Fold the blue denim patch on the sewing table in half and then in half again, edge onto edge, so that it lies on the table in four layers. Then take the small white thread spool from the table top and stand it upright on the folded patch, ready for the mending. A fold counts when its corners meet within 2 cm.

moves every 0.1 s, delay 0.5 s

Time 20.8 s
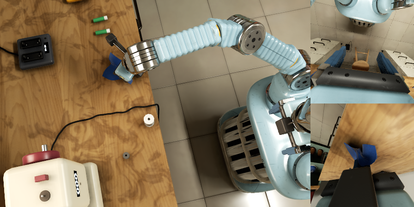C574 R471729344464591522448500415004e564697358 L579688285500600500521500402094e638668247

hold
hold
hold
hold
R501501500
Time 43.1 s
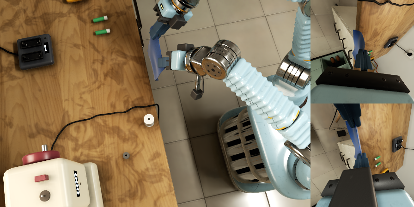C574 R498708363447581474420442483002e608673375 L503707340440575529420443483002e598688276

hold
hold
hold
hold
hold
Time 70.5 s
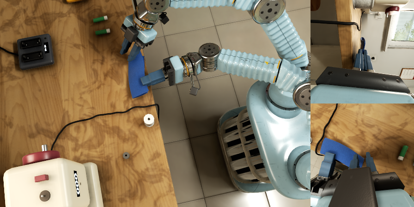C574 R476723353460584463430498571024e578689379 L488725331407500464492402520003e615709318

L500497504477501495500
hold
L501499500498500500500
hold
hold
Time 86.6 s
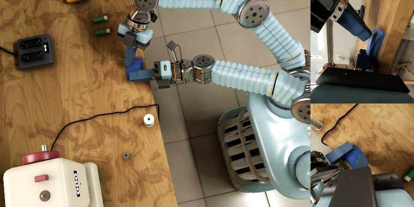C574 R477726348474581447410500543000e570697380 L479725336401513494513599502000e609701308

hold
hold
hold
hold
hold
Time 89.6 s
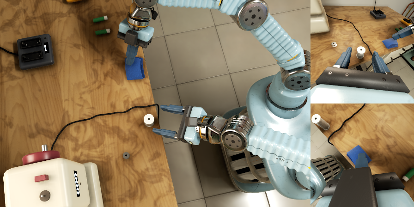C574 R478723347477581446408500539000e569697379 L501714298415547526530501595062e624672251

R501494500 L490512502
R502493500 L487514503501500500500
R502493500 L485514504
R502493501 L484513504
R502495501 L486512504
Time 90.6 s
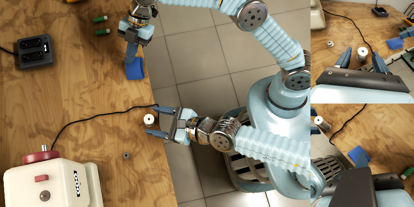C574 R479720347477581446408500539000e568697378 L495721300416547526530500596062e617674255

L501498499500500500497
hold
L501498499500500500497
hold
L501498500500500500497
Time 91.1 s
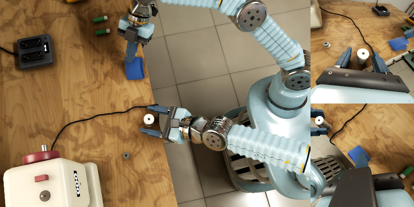C574 R479719348477581446408500539000e568698378 L492724300416547526530500596062e614675257

hold
L501498500500500500497
hold
L501498499500500500497
hold
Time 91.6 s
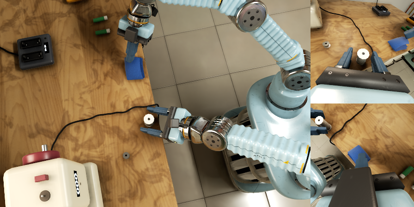C574 R479719348477581446408500539000e568698378 L492724300416547526530500596056e614676257

L501499499500500501497
hold
L502499500500500500497
hold
L501498499501500500497
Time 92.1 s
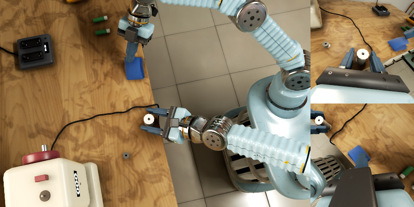C574 R479719348477581446408500539000e568698378 L492724301416547526530500596047e613676256

hold
L501498499500500500497
hold
L501498500500500500497
hold
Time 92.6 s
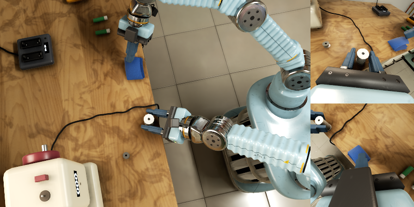C574 R479719348477581446408500539000e568698378 L492724300416547526530500596041e614675257

L501499500500500500497
hold
L501498499500500500497
hold
hold
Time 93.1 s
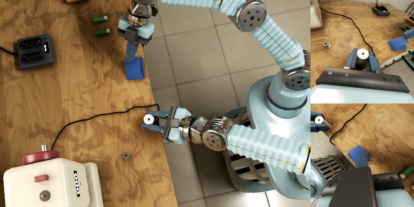C574 R479719348477581446408500539000e568698378 L492724300416547526530500596032e614676256

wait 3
L502499500
hold
hold
L501499499
hold
hold
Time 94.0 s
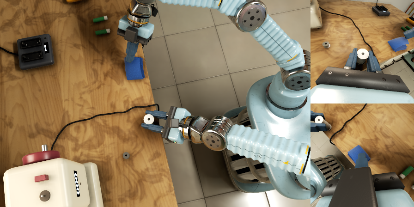C574 R479719348477581446408500539000e568698378 L492724300416547526530500596031e613676256

L501491500
L500483503500501501500
R502495502499502500500 L498470512500503501500
R502491506498503501500 L495464523500505500500e487506494
R503488518497506502500 L491464534500506500500e481510503
R504487529496508502540 L489472542500506500500e476513514
R505490537496508502540 L487482547500506500500e474516521
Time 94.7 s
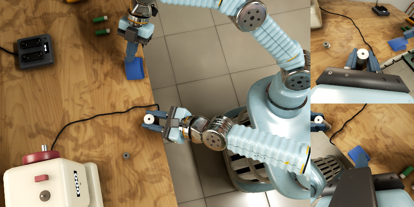C574 R479720348477581446408500539000e568698378 L492723301416547526530500595031e614676256

R505494539496507502540 L487488549501506501500
R506498539497505502537 L486494550501506501500
R506499538497505502500 L487497551501505501500
R505500532498504501500 L487501551500505500500
R504500524 L488504549500505501500
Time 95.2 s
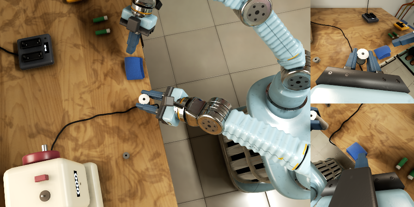C574 R480716356471578445412500547006e572696381 L488709315418547533537500593031e608679256

R502500513500501500500 L490505539500505501500
L494504527501504501500
L498501513
R502498499
L501498500
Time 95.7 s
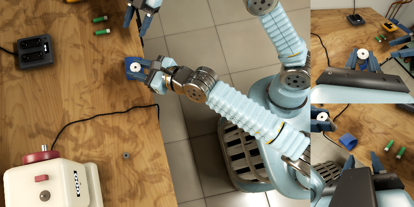C574 R482716373464575444416500554050e578694389 L482708339422548540545500589031e595689269

hold
hold
R501498499500500500540 L501503499
R501498499500500500540 L502507499
R501498499500500500540 L502511499
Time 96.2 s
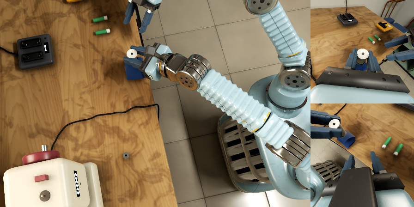C574 R482716375464575444416500554050e578695390 L479710348423547543549500587031e589697278

R501498499500500500528 L502512499
L502513500
L502512501
L502511502
L503509503
L503507502
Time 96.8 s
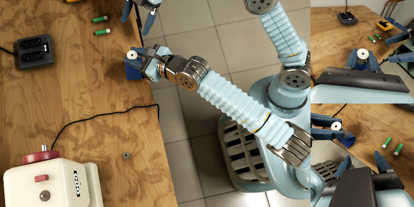C574 R482716375464575444416500554080e578695390 L479713348423547544549499587031e590696277

L503505501
L502503500
L501503500
L501500500
hold
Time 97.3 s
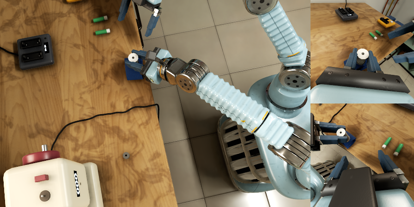C574 R482716375464575444416501554093e578695390 L480719349423547543549499587031e590696277

hold
hold
hold
hold
hold
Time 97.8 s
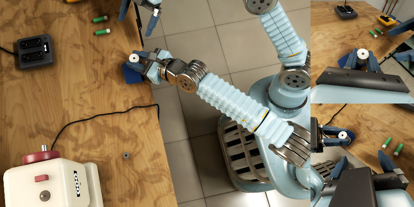C574 R482716375464575444416501554093e578695390 L480721350423547543549499587031e591696277

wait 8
L502494501495500503500
L502490502489500506500
L503485503485500508500
L503483502484500509500
L503484499484500509500
L502486496484500509500
L501491492484500508500
L500496490485500508500
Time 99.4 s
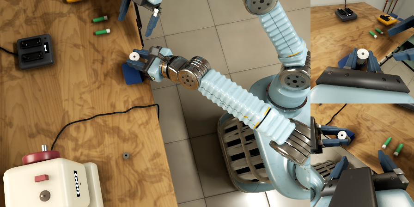C574 R482716375464575444416501554093e578695390 L480720350422547541549506587031e591696279

L501502493489500506500
L501507496493499504500
L502509500
L502510500499500501500
L502508500
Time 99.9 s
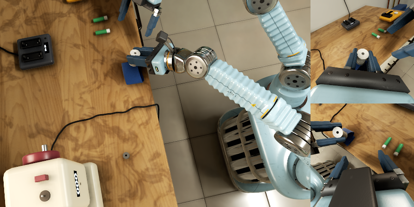C574 R482716375464575444416501554093e578695390 L481714349415544528546538580031e595695284

L502506500
L502503500
L501501500
hold
hold
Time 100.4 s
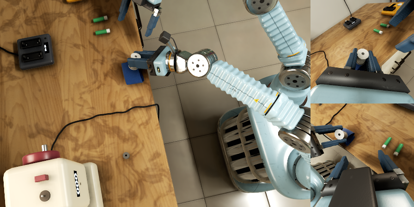C574 R482716375464575444416501554093e578695390 L481718348412542524544547577031e597694287

hold
L501495498
L501492497
L500492495
L500495494
L500501494
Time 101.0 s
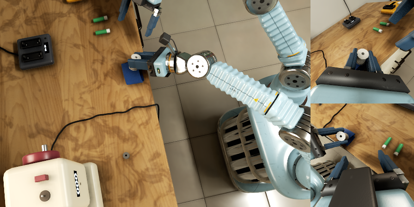C574 R482716375464575444416501554093e578695390 L481720348412542524544547577031e598694287

L501504496
L501505499
L501503501
L502501503
L502500504501499500500
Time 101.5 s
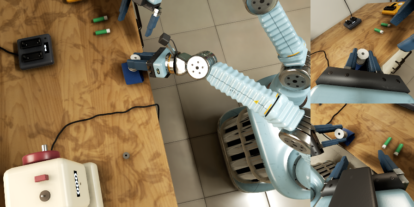C574 R482716375464575444416501554093e578695390 L480718347412542525544547577031e597693286

L503499504
L502499503502500500500
L502498502
hold
L501498500
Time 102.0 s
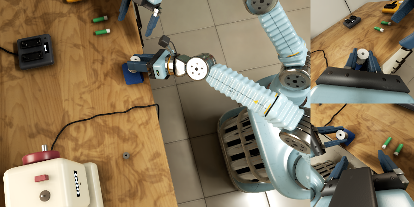C574 R482716375464575444416501554093e578695390 L480720347412542525544547577031e598693286

hold
hold
hold
L500498498504500497500
L500498496508499494500
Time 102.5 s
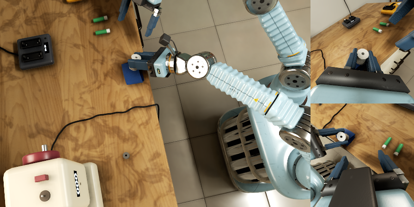C574 R482716375464575444416501554093e578695390 L481720349412541525544545578031e598694287

L499498495512499493500
L500498496513500493500
L499499497513501493500
L499499497511501494500
L500499497
L501498498503500499500
hold
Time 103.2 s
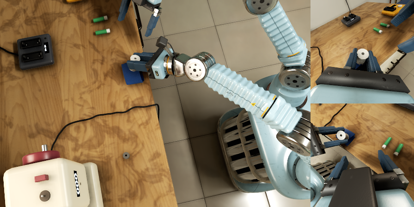C574 R482716375464575444416501554093e578695390 L480720348415544528545536582031e596694284

hold
L501499499504500498500
L501500498508500496500
L500500497510500495500
L500500497510500495500
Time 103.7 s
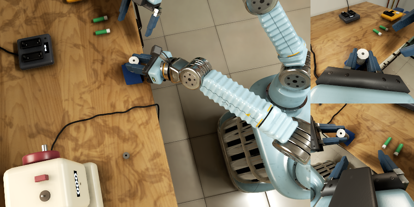C574 R482716375464575444416501554093e578695390 L480721347419547535548521585031e593694279

L500500497509500495500
L500500497508500496500
hold
L501498499502500499500
hold
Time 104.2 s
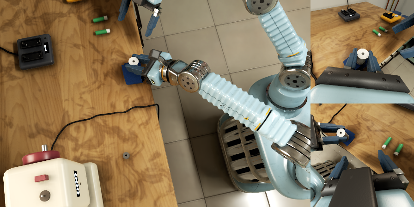C574 R482716375464575444416501554093e578695390 L479721346420547539549511587031e592694277

hold
hold
hold
hold
L501494499
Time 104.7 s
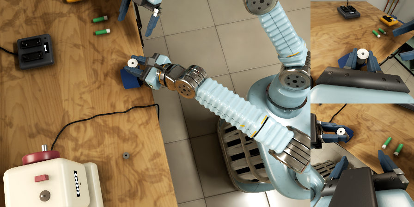C574 R482716375464575444416501554093e578695390 L479721346423547543549500587031e590695274

L501489498
L501484496
L500483493
L498484487
L496488482
L496493480
L497500482
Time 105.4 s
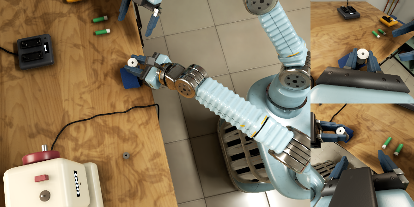C574 R482716375464575444416501554093e578695390 L479721346423547543549500587031e590695274

L498505488
L499508494
L501510498e496503495
L501509499e496503495
L501507499e497503496
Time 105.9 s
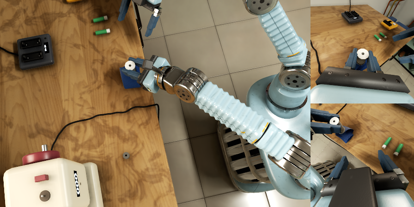C574 R482716375464575444416501554093e578695390 L478715341423547543549500587031e589695270

L501505499
L502504499
L502503500
L501501500
hold
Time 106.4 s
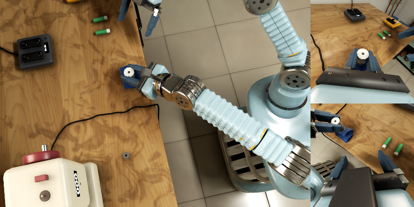C574 R482716375464575444416501554093e578695390 L477719337423547543549500587031e589694267

hold
hold
L501499500
L501497500
hold
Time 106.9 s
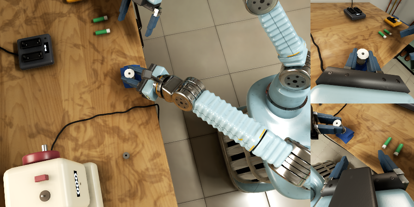C574 R482716375464575444416501554093e578695390 L477721337423547543549500587031e589694266

hold
hold
hold
hold
hold
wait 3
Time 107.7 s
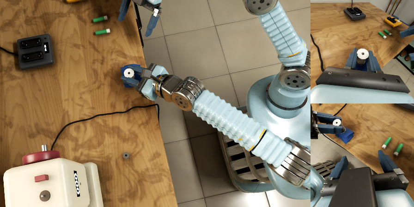C574 R482716375464575444416501554093e578695390 L476720337423547543549500587031e588695266

L502494499
L502489499
L502482498
L503477494
L508477484
L513480473
L518487462e516482463
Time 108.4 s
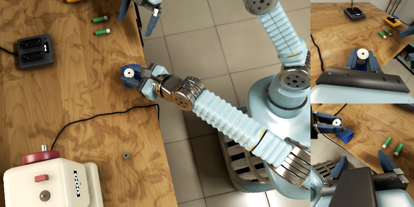C574 R482716375464575444416501554093e578695390 L477720337423547543549500587031e588695266

L519494457
L517498463
L513500473e510494473
R501499500 L507500486
hold
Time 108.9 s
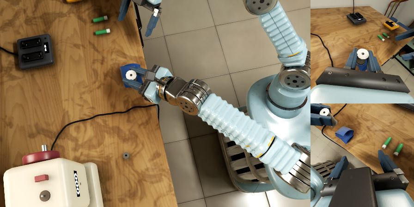C574 R482716375464575444416501554093e578695390 L479712332423547543549500587031e591691262

L502499499
hold
hold
hold
R500496492500501501497 L502499492500499500500
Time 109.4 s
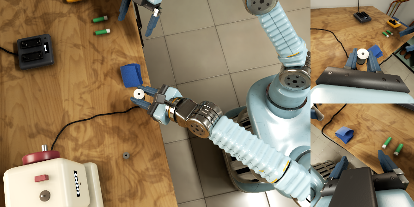C574 R482716375464575444416501554093e578695390 L485711317423547543549500587031e597686247

R498494484 L504500484500497501497
R495491472501501500497 L506504474500493501500
R493492464501501499500 L507509471500491500500
R491494459501502500497 L506516472500490500500
R491496458501502500500 L505521476500490500500
R492498458501502500497 L504521484500491500500
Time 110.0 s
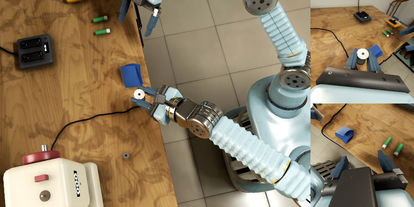C574 R482716374464575444416500554090e578695390 L485711316423547543549500587031e598686247

R492501458 L503517491500493500500
R492504458501501500497 L502512496
R493505460501501500500 L502508498
R494505466501501500497 L501505498
R496503474 L501502500
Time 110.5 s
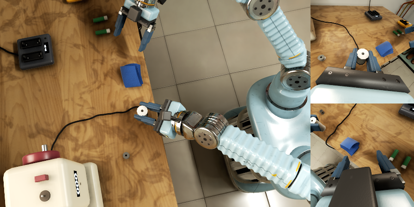C574 R478714359463575446418500557084e576693384 L487717304418546533537500593031e605680246

R498501486500501501497
R500500494 L501499500
R501498499500501500497
R501498500500500500500
R501498500500500500497
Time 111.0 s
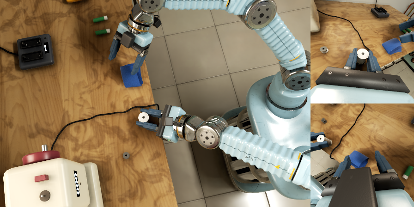C574 R474716340463577448419500558075e573693376 L488723302416546527531500595031e608679251

hold
R501498499500500500497
hold
R501498499500500500497
hold
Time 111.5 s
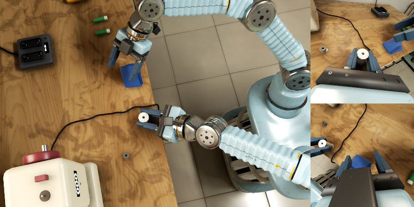C574 R473717337462577448419500559069e572692375 L488724302416547527531500595031e608679251

R502498500500500500497
hold
R501499499500500500497
R501499499
R501498499500500500497
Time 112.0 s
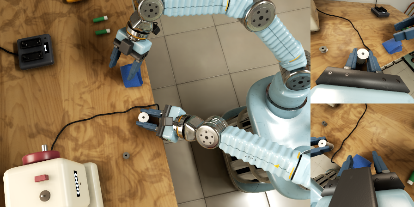C574 R473717337462577448419500559060e572693375 L488724302416547527531500595031e608679251

hold
R501498499500500500497
hold
R501498500500500501497
R501498500
